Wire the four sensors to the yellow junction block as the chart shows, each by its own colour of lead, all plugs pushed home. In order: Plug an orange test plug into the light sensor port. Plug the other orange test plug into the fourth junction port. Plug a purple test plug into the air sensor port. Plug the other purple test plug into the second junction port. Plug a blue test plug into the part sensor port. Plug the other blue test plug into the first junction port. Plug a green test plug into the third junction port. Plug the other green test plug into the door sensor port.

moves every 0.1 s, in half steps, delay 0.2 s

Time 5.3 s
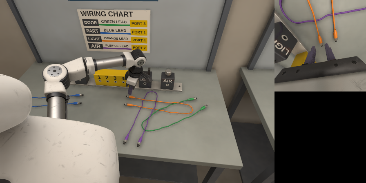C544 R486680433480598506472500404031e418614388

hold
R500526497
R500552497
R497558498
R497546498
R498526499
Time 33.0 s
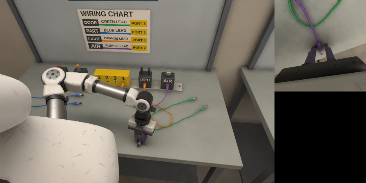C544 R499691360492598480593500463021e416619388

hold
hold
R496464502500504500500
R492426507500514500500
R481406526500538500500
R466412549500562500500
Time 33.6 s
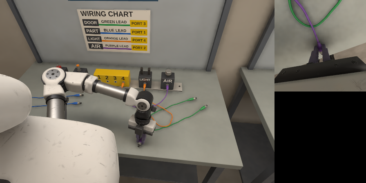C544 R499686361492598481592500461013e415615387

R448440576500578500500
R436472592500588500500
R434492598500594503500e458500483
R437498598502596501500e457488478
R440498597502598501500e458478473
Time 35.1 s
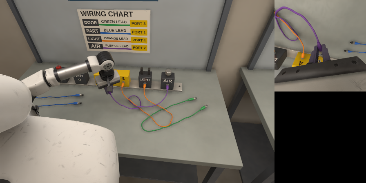C544 R455670429494598519404500471013e382623371

R488542563503542500500
R499538542502524501500
R503528522
R503512510500502500500
R502504501
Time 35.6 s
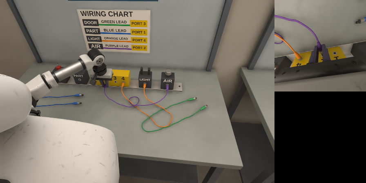C544 R450679446502598521401500512013e383630373

hold
hold
R500500500
R499500504
R500500510
R500500510
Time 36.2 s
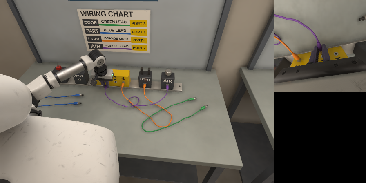C544 R450680447502598521401500512013e383631373

R500500510
R500500510
R502500511
R502500511
R503502512
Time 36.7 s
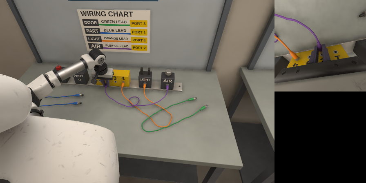C544 R450680450502598521401500512013e385631374

R502502514
R502502514
R502502517
R504502521
R502502517
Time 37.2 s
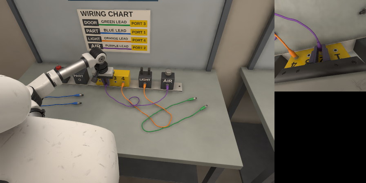C544 R451680452502598520401500512013e387630376

R504502515
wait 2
R502502504
R501502496
hold
R501502496
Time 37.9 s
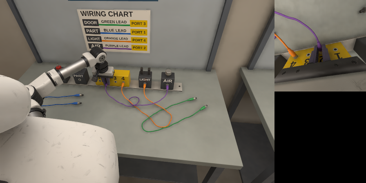C544 R451680452502598520401500512013e386630375

hold
hold
R500500500500500500500
hold
hold
hold
R500500500500500500518
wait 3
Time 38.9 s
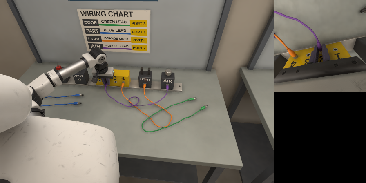C544 R451680452502598521401500512013e386630375

hold
hold
R495488494498498499500
R483460480496490499500
R461444468493472500500
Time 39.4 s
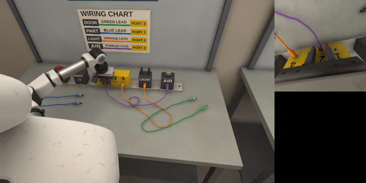C544 R450679451503598521401500512031e386630375

R431454468486442499500
R409476475480418497500
R407490481478404493500
R414498481478400489500
R420500483481402486500
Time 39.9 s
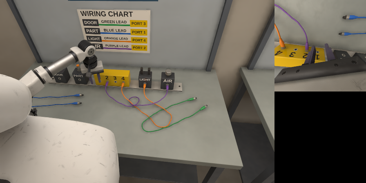C544 R432670444497600507411501455031e379624369

R422504484483402482500
R421506486487402480500
R424514488493410480500
R436530492496426482500
R454542495497446488500
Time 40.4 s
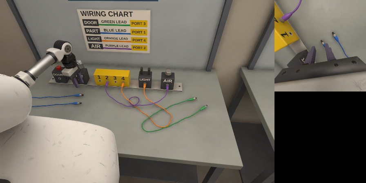C544 R411671440514599498480501402031e369627358

R477540498498472493500
R493528500500490497500
R500514500
hold
hold
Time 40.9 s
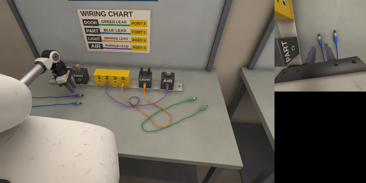C544 R404680439521598501506500400031e365633353

R507526500
R517550500
R519556502500502500500
R514542501
R508524499
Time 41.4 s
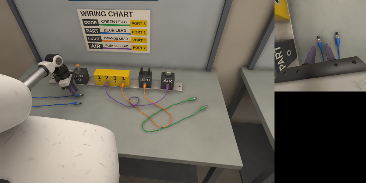C544 R407688439521598501505499400031e365637354

hold
hold
R500500500500500500469
hold
hold
hold
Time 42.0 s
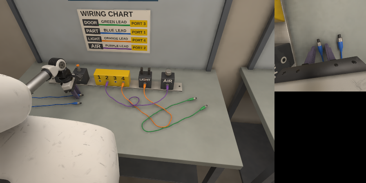C544 R408691439521598501505500400026e365638354

hold
hold
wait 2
R500468500500492500500
R500436500500480500500
R499426502500452500500
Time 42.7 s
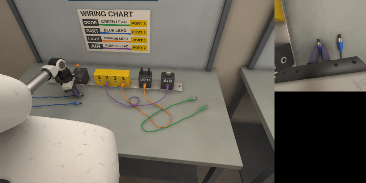C544 R408689439521598501507500400013e365637354

R498434506500424500500e492464484
R496442509500410500500
R493452512500408500500
R491480526500408500500
R490512537500408500500
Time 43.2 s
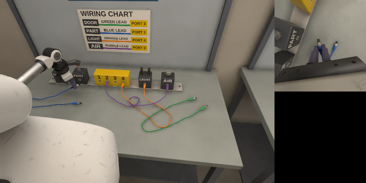C544 R407671441515598514567500426013e364626350

R496534542500414500500
R498538539502426501500
R502534531502454501500
R502526521502482501500
R503514510500496500500
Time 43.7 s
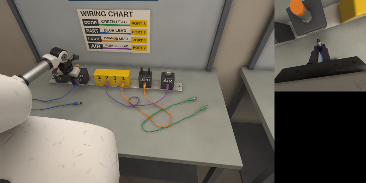C544 R406678450503598520599500486013e368624356

hold
hold
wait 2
R500500503
R500500507
R500502510
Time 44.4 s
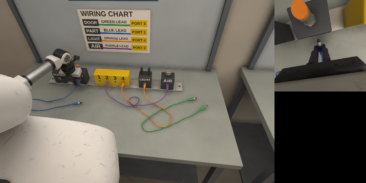C544 R406680452502598520599500487013e369625357

R501502508
R501502508
R500500510
R500500513
R502500511
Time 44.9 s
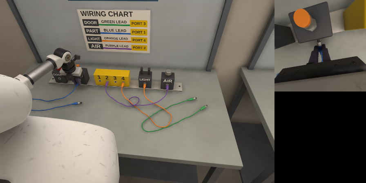C544 R407680454502598520599500487013e370625359

R503500512
R502500514
R502500517
R504500518
R502502517
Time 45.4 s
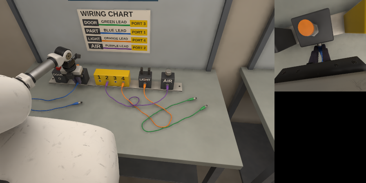C544 R407680457502598519599500487013e372625361

hold
hold
R500502503
R501502496
R499500494
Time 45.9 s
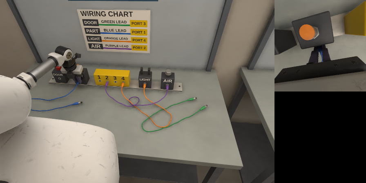C544 R407680457502598519599500487013e372625362

hold
R501500496
hold
R500500500500500500500
hold
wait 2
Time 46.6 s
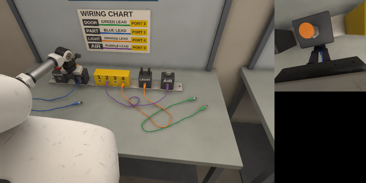C544 R407680457502598521599500487013e372625361

R498500499500500500517
hold
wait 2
R501498498
R499478484500506500500
R498454466500514500500
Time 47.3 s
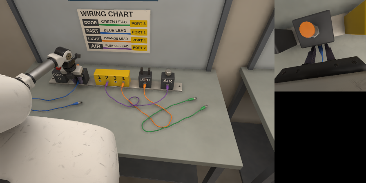C544 R407680457502598521599500487030e371625361

R497450450500540500500
R498464439498572499500
R498480439498590499500
R497490440498596499500
R498498439498596499500
